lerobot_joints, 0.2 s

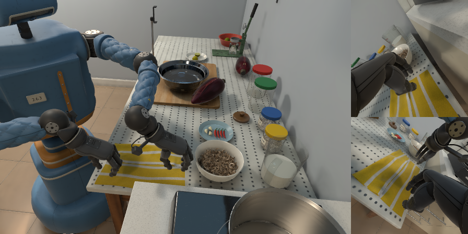R joints 92 19 -79 90 -113 62 -158, 600 29 63, 0 0 -100, 65 76 0, 29, tips 17 24 123, 26 69 125, 6 70 125, -15 70 121. L joints 103 16 -97 60 53 -89 96, 742 209 62, 3 6 -100, -64 -77 -6, 28, tips 17 -25 124, 26 -69 124, 6 -69 124, -15 -70 121. Torso joints 215. Camera 1110 -119 647, -60 52 -61, 64 77 3
{"right_j1.pos": 92.1, "right_j2.pos": 19.1, "right_j3.pos": -79.3, "right_j4.pos": 90.2, "right_j5.pos": -113.1, "right_j6.pos": 62.4, "right_j7.pos": -157.8, "right_grip.pos": 31, "right_thumb_x.pos": 16.7, "right_thumb_y.pos": 23.7, "right_thumb_z.pos": 123.5, "right_index_x.pos": 25.5, "right_index_y.pos": 69.3, "right_index_z.pos": 124.6, "right_middle_x.pos": 5.6, "right_middle_y.pos": 69.9, "right_middle_z.pos": 124.5, "right_ring_x.pos": -14.6, "right_ring_y.pos": 70.1, "right_ring_z.pos": 121.2, "left_j1.pos": 103.1, "left_j2.pos": 16.3, "left_j3.pos": -96.7, "left_j4.pos": 60.4, "left_j5.pos": 53.2, "left_j6.pos": -89.3, "left_j7.pos": 96.4, "left_grip.pos": 29, "left_thumb_x.pos": 16.5, "left_thumb_y.pos": -24.7, "left_thumb_z.pos": 123.7, "left_index_x.pos": 25.5, "left_index_y.pos": -69.1, "left_index_z.pos": 124.4, "left_middle_x.pos": 5.6, "left_middle_y.pos": -69.1, "left_middle_z.pos": 124.4, "left_ring_x.pos": -14.6, "left_ring_y.pos": -69.7, "left_ring_z.pos": 121.3, "t1.pos": 215.4}

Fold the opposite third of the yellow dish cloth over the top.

{"right_j1.pos": 92.4, "right_j2.pos": 21.0, "right_j3.pos": -78.8, "right_j4.pos": 90.4, "right_j5.pos": -111.2, "right_j6.pos": 62.4, "right_j7.pos": -160.3, "right_grip.pos": 31, "right_thumb_x.pos": 17.0, "right_thumb_y.pos": 23.5, "right_thumb_z.pos": 123.4, "right_index_x.pos": 25.6, "right_index_y.pos": 69.2, "right_index_z.pos": 124.7, "right_middle_x.pos": 5.6, "right_middle_y.pos": 69.2, "right_middle_z.pos": 124.8, "right_ring_x.pos": -15.0, "right_ring_y.pos": 70.1, "right_ring_z.pos": 121.1, "left_j1.pos": 102.7, "left_j2.pos": 11.6, "left_j3.pos": -94.2, "left_j4.pos": 50.6, "left_j5.pos": 56.0, "left_j6.pos": -86.3, "left_j7.pos": 89.7, "left_grip.pos": 30, "left_thumb_x.pos": 16.6, "left_thumb_y.pos": -24.2, "left_thumb_z.pos": 123.8, "left_index_x.pos": 25.7, "left_index_y.pos": -69.9, "left_index_z.pos": 124.3, "left_middle_x.pos": 5.6, "left_middle_y.pos": -69.8, "left_middle_z.pos": 124.3, "left_ring_x.pos": -14.8, "left_ring_y.pos": -70.3, "left_ring_z.pos": 121.3, "t1.pos": 215.5}
